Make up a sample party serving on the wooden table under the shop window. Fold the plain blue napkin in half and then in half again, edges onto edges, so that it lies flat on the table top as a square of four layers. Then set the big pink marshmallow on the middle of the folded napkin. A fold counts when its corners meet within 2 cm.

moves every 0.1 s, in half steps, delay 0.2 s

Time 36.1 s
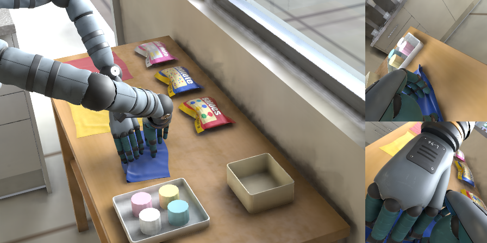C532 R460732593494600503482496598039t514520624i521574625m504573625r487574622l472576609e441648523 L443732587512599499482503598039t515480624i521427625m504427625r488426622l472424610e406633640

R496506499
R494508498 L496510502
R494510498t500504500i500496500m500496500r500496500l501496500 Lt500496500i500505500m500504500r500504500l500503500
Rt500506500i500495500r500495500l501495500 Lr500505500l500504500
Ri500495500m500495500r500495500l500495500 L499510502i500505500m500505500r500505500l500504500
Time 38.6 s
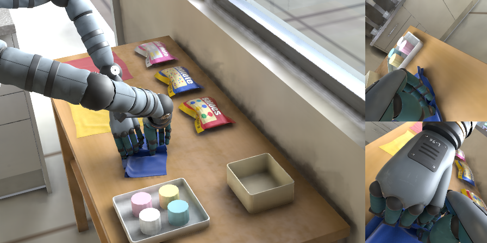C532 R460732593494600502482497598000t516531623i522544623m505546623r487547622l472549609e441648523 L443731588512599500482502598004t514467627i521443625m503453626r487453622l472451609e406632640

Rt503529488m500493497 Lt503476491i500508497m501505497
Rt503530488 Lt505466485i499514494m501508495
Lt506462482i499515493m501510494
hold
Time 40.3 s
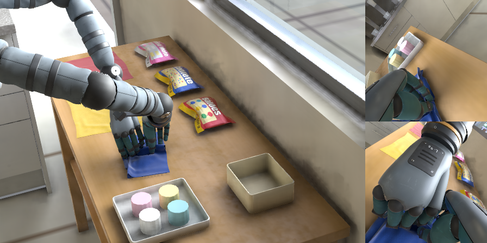C532 R460730591494600503482496598015t515533625i521562625m504562625r487560622l472562609e441647521 L443732587513599499482503598000t513459625i521446624m502451626r487453622l472451609e406633640

R501506488
R499510494
R497512498
R496510499
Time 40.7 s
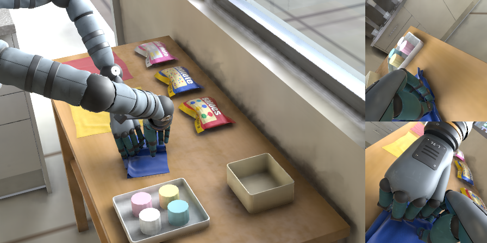C532 R461732589494600503482496598014t515533624i521561625m504561625r487561622l473563609e441647520 L443732587513599499482503598000t513459625i521447624m502451626r487453622l472451609e406633640

R497510498
hold
Rr500498500l500499500
Rt500505499i500498500m500499500r500495500l500495500
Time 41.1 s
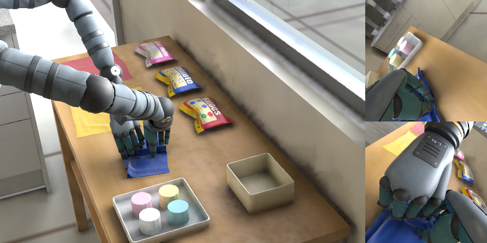C532 R461732589494600503482496598013t516533624i521561625m504561625r487561622l473563609e441648520 L443732587513599499482503598000t513459625i521446624m502451626r487453622l472451609e406633640

Rt500509498i500496499m500498500
R494500498t500510497i500495498m500498499
R494492498r500498500
R498490503t500501500i500499500l500499500
R497494508t500497501i500501501m500500501
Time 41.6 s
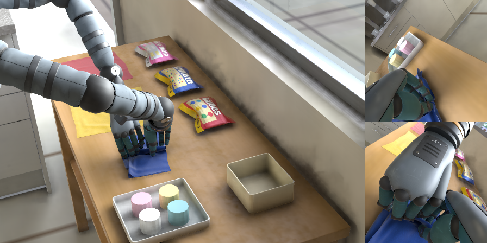C532 R460732589494600502482497598002t516541622i521557624m504559624r487557622l473558609e441647520 L443732587513599499482503598000t513459625i521446624m502451626r487453622l472451609e406633640

R495502507
R497508505t500497501r500499500l500499500
R496510502t500497501i500501500
R498510499
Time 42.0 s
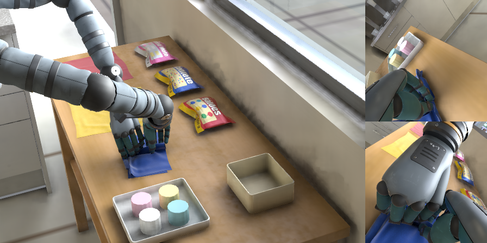C532 R460731591494600502482497598004t515539623i521558625m504559625r487556622l473557609e441648521 L443732587513599499482503598000t513459625i521446624m502451626r487453622l472451609e406633640

Rt500498501
hold
Rt499497501i500501501
hold
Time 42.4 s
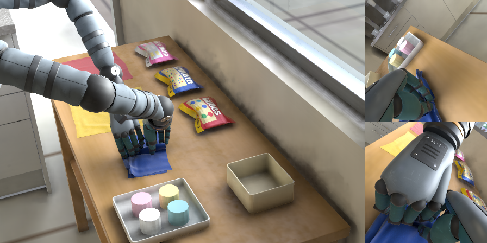C532 R460732591494600503482496598005t516538623i521559625m504558624r487555622l473557609e441648521 L443732587513599499482503598000t513459625i521446624m502451626r487453622l472451609e406633640

Rm500502501
R497502498r500501500l500501500
R497496498t499495501i500502500m500503501r500505500l500505500
R497494498t499488501i500508500m500509501r500512500l500511500
Rt500488501i500510500m500510501
Rm500508500r500510500l500508500
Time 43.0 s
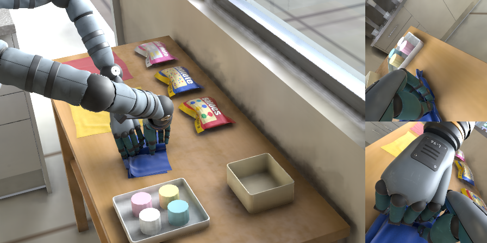C532 R460731591494600502482496598010t515535624i521560625m504560625r487558622l473560609e441647521 L443732587513599499482503598000t513459625i521446624m502451626r487453622l472451609e406633640

Rt500496500l500506500
hold
hold
hold
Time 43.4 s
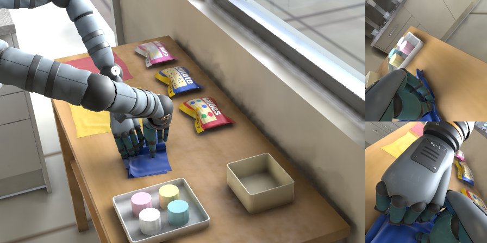C532 R460731591494600503482496598030t515525625i521569625m504569625r487569622l473570610e441647521 L443732587513599499482503598000t513459625i521446624m502451626r487453622l472451609e406633640

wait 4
R498498499
R498496499
R498492499
R498488499
R498488499
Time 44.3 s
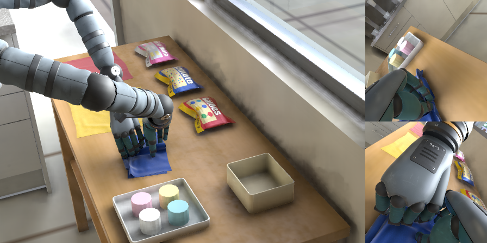C532 R460730591494600503482496598030t515524624i521569625m504569625r487570622l473572610e441647521 L443732587513599499482503598000t513459625i521446624m502451626r487453622l472451609e406633640

R498492499
hold
hold
R512500501
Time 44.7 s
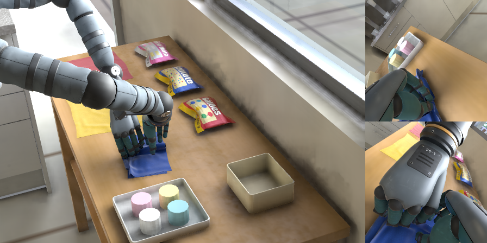C532 R460729591494600503482496598030t515524624i521569625m504569625r487570622l473572610e442645520 L443732587513599499482503598000t513459625i521446624m502451626r487453622l472451609e406633640

R524500504
R527502506
R524504504
R515508503
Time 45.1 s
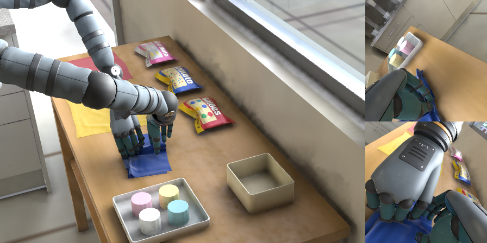C532 R465729592494600503482496598030t515524624i521569625m504569625r487570622l473572610e441647523 L443732587513599499482503598000t513458625i521446624m502451626r487453622l472451609e406633640

R504514501
R500514500
R498510499t500497500i500502500m500502500r500503500l500503500
R498508496t500494500i500505500m500505500r500506500l500506500
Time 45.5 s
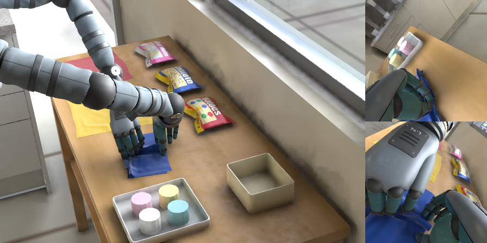C532 R467731592494600503482496598030t515524624i521569625m504569625r487570622l473572610e440650527 L443732587513599499482503598000t513458625i521446624m502451626r487453622l472451609e406633640

R497508493t499493500i500505500
R497508491t499492500
R496506488t499492501
Rt499492501
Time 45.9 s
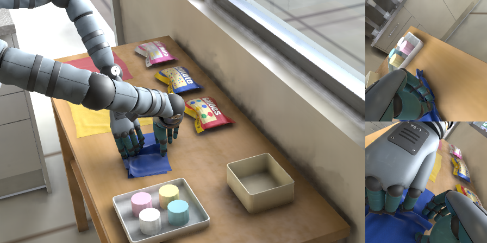C532 R467732592494600503482496598037t515523624i521574625m504574625r487575622l473577610e440650527 L443732587513599499482504598000t513458625i521446624m502451626r487453622l472451609e406633640

Rt499492501
R496498492
R496492492t500493501
R491484496
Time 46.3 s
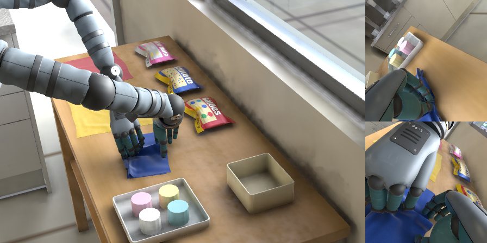C532 R467731591494600502482497598043t514517624i521575625m504574625r487576622l473577610e440650526 L443732587513599499482504598000t513458625i521446624m502451626r487453622l472451609e406633640

R484480499t501503500i500497500m500497500r500497500l500499500
R475486498t501507500i500495500m500495500r500495500l500497500
R468496497i500495500r500495500
R475500498t500506500i500496500m500496500r500496500l500496500
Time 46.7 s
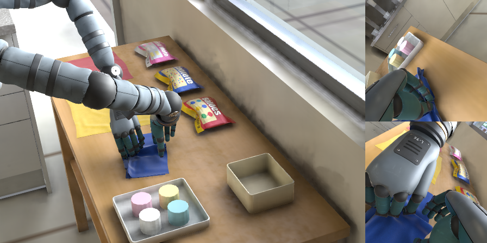C532 R465729591494600503482496598043t515515625i521573625m504573625r487574622l473577610e441647523 L443732587513599499482503598000t513458625i521446624m502451626r487453622l472451609e406633640

R482500498t500506500l500496500
Rt500502500m500499500
R496500499t500508498i500496499m500498499
Rt500502500i500500499m499500500
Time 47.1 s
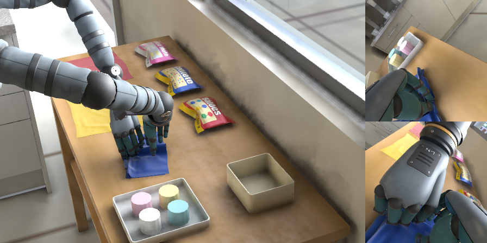C532 R460729591494600503482496598030t515523625i521568625m504568625r487569622l472572610e442645520 L443732587513599499482503598000t513458625i521446624m502451626r487453622l472451609e406633640

Ri500501500
hold
R497508498m500501500
R497516498
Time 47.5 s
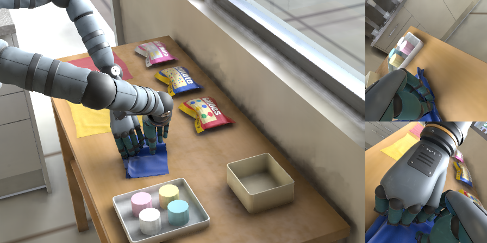C532 R460729591494600503482496598028t515525625i521568625m504568625r487569622l472571610e442645520 L443732587513599499482503598000t513458625i521446624m502451626r487453622l472451609e406633640

R497518501
R499514502
R498510499
R497512498t499502499
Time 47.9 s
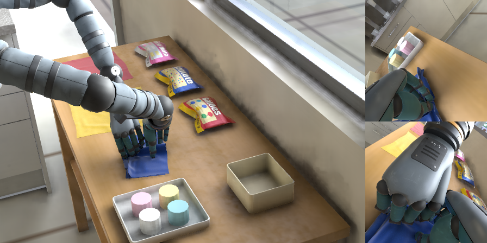C532 R461731591494600503482496598030t516524625i521569625m504569625r487569622l472571610e441648521 L443732587513599499482503598000t513458625i521446624m502451626r487453622l472451609e406633640

hold
Rt498502499
Rt498501500r500498500l500498500
Rt499506500i500497500m500499500r500494500l500494500
Rt500512498i500494499m500497500
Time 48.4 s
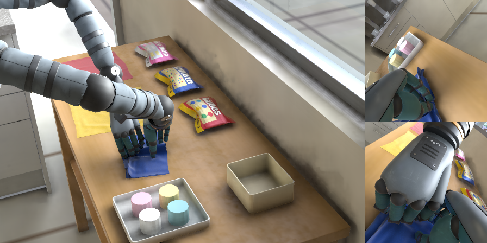C532 R461732591494600502482497598029t516525624i521569625m504569625r487569622l472571610e441648522 L443732587513599499482503598000t513458625i521446624m502451626r487453622l472451609e406633640

Rt501522494i500489497m500494498
Rt502528489i499485495m501491497r500498500l500497500
Rt502522491i499488496m501492498r500497500l500497500
Rt501513495
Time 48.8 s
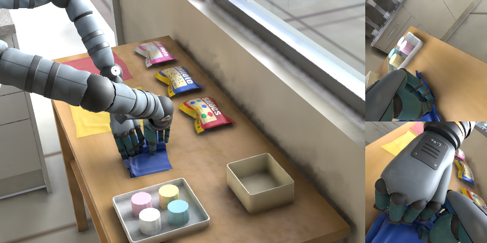C532 R461732591494600503482496598007t517540621i521560623m504564623r487563622l472566610e441648522 L443732587513599499482503598000t513458625i521446624m502451626r487453622l472451609e406633640

Ri500490497m500496500r500497500l500497500
Rt501513495i500489497m500496500r500497500l500497500
Rt501513494i500488496m500495499r500497500l500497500
Rt501514493i499487496m500495499r500497500l500497500
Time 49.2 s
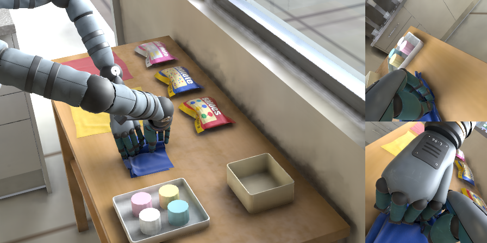C532 R461732591494600503482496598000t517546619i521559624m504559623r487559622l472561610e441648521 L443732587513599499482503598000t513458625i521446624m502451626r487453622l472451609e406633640

Rt501515493i499486495m500495499
Rm500495499r500498500
Rm500495499l500499500
Rt502516493i500485495r500498500l500498500
R496502495m500494499
R496496495t502516492
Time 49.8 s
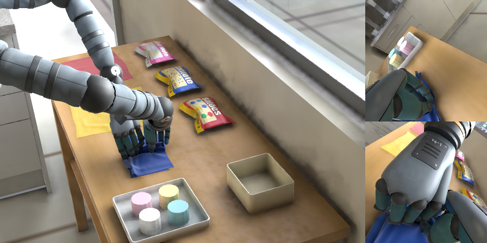C532 R460732591494600503482496598000t517546620i521559624m504557623r487556622l472558610e441648521 L443732587513599499482503598000t513458625i521446624m502451626r487453622l472451609e406633640

R498494496t501511495i499489496m500498499r500502500l500502500
R499494497t499496501i499498499m500505501r500508500l500507500
R498494499t498483504i499507500m500511501r500509500l500511500
R498496499503500499500t498480504i500509500m500512501r500509500
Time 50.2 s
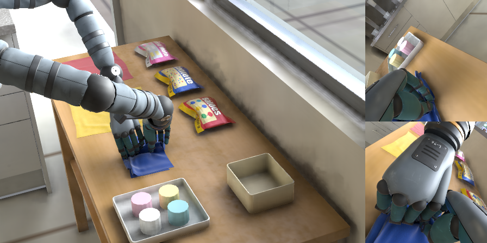C532 R460731591494600503482496598000t517545620i521559625m504556624r487557622l472559610e441647521 L443732587513599499482503598000t513458625i521446624m502451626r487453622l472451609e406633640

R498496496504500501500t499483503i500509501m500508501r500507500l501507500
R498496496506500502500t500493501i500504501
R498492496509500501500
R498490496509500501500
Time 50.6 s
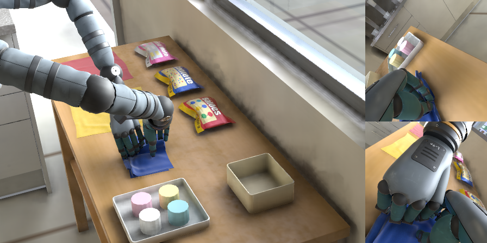C532 R460730590494600506482493598027t515526624i521568625m504568625r487567622l473569610e441648519 L443732587513599499482503598000t513458625i521446624m502451626r487453622l472451609e406633640

R498492496i500499500
hold
hold
hold
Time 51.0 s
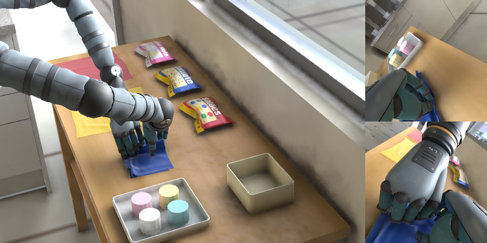C532 R460729590493599509482489598026t515526624i521567626m504568625r487568622l473570610e440648517 L443732587513599499482503598000t513458625i521446624m502451626r487453622l472451609e406633640

R507498505495500504500t500497500i500503500m500503500r500503500l500503500
R515498510492500509500
R522498510490500510500m500502500
R524502507492500509500
R518506505
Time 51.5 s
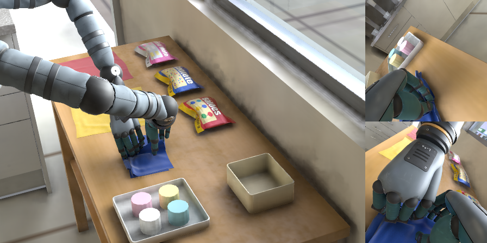C532 R463729591489599505482493598031t515524624i521570626m504570625r487570622l473572610e441649524 L443732587513599499482503598000t513458625i521446624m502451626r487453622l472451609e406633640

R509512501499500502500
R501514498
R498514499t500498500i500502500m500502500r500502500l500502500
R497510498t500492500i500508500m500508500r500508500l500508500
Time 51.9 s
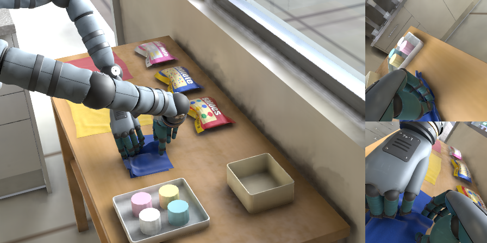C532 R467731592485599503483495598032t515523624i521570626m504570625r487571622l473572610e439652530 L443732587513599499482503598000t513458625i521446624m502451626r487453622l472451609e406633640

Rt499487500i500511500m500511500r500511500l500512500
Rt498485500l500509499
Rt499485500
Rt499486500
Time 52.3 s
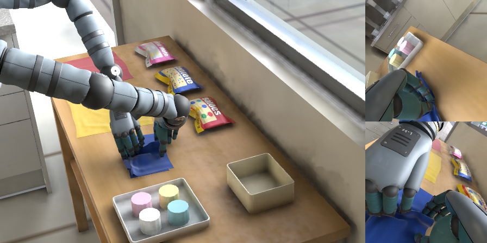C532 R467732593485599503483495598044t516520624i521579626m504579626r487579622l473582610e439652532 L443732587513599499482504598000t513458625i521446624m502451626r487453622l472451609e406633640

Rt498487500
hold
hold
hold
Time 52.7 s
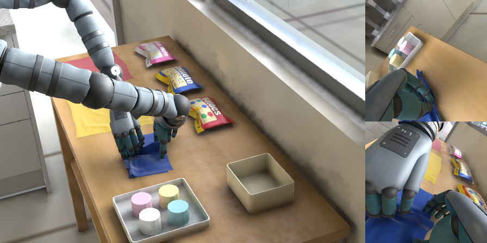C532 R467731593485599502483495598056t516510624i521581626m504582625r487582622l473584609e439652532 L443732587513599499482504598000t513458625i521446624m502451626r487453622l472451609e406633640

hold
R496508488
Rt498494500
hold
Rt498496501
R495508489t498497501
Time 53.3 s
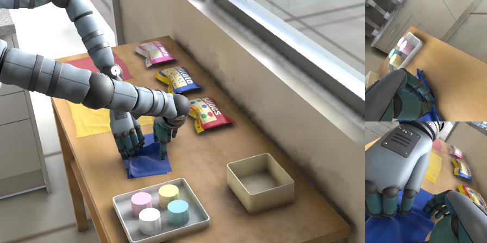C532 R466731592485599502483495598058t515509624i521581626m504582625r487582622l473584609e439652531 L443732587513599499482504598000t513458625i521446624m502451626r487453622l472451609e406633640

hold
R497500491t500502500i500498500m500499500r500496500l500496500
R496492492t501509499i500495499m500497499r500494500l500494500
R492484494t502520497i500490499m500494499
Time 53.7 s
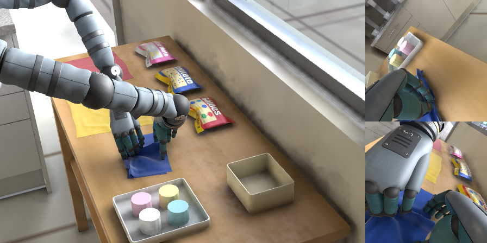C532 R466731592485599502482496598057t514509625i521581626m504582625r487581622l473583609e439651530 L443732587513599499482504598000t513458625i521446624m502451626r487453622l472451609e406633640

R486480495503500499500t503531493i500484497m500491498r500496500l500496500
R482488495505500496500t500499500i500499500m500499500l500497500
R476496496506500492500t499495502i500499501m500497501r500495500l500494500
R475498495505500489500t498491503i500501501m500497501r500495500
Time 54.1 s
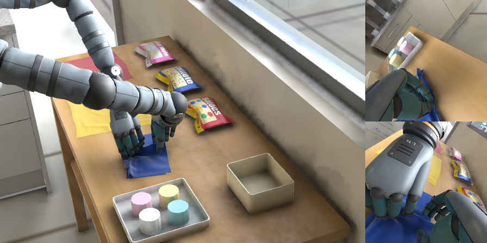C532 R464728591486599504482494598023t517533621i521568624m504574624r487575622l473577609e441649524 L443732587513599499482503598000t513458625i521446624m502451626r487453622l472451609e406633640

R479498495505500489500i500498501
R488500497t500499500i500501500m500498500r500498500
R494502498t501512498i500494499m500498500
Rt500501500i500499500
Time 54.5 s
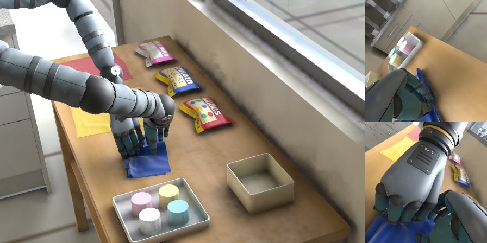C532 R461728590493600507482492598032t515524624i521570625m504571625r487570622l473572609e441647518 L443732587513599499482503598000t513458625i521446624m502451626r487453622l472451609e406633640

Rt501506499i500496500
Rt500495501i500503501m500499500
Ri500502500
R500500500
R512500501
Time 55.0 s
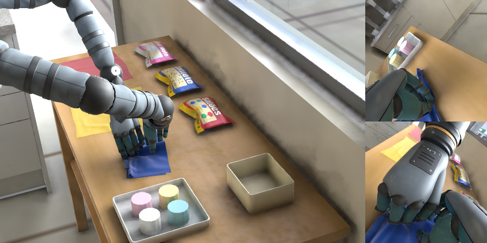C532 R460729590493600507482492598026t515527624i521568625m504570625r487570622l473572609e441647518 L443732587513599499482503598000t513458625i521446624m502451626r487453622l472451609e406633640

R525500502498500499500
R530502506
R529504508
R518510502
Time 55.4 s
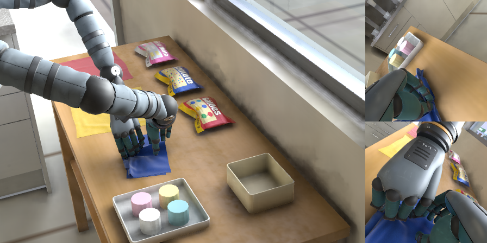C532 R464729591493600506482493598030t515525624i521569625m504569625r487570622l473572609e441649522 L443732587513599499482503598000t513458625i521446624m502451626r487453622l472451609e406633640

R507512500
R500512500
R497510501t500496500i500503500m500503500r500503500l500503500
R496508495t499493500i500506500m500506500r500506500l500506500
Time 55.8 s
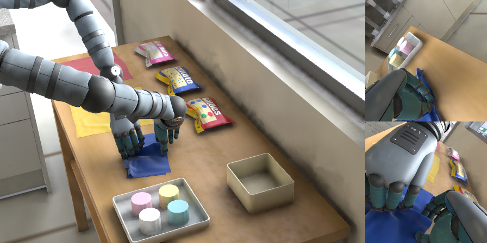C532 R468731592493600506482493598030t515525624i521569625m504569625r487570622l473572609e440651526 L443732587513599499482503598000t513458625i521446624m502451626r487453622l472451609e406633640

R496508492t499492500
R495508489
R495508487t499491501
Rt499491501
